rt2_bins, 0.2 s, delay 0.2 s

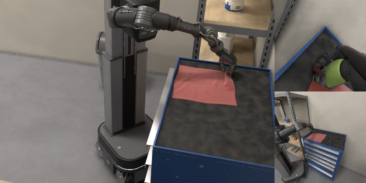R 522 201 976, 0 0 -100, 69 72 0, 12, tips 16 38 113, 25 69 113, 6 63 114, -11 60 112, -28 69 99. Camera 1634 -1031 1976, -68 44 -58, 53 85 2

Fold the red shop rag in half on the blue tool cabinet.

0 128 128 128 128 128 128 235 128 130 127 128 128 128 128 126 127 128 125 127 128 132 128
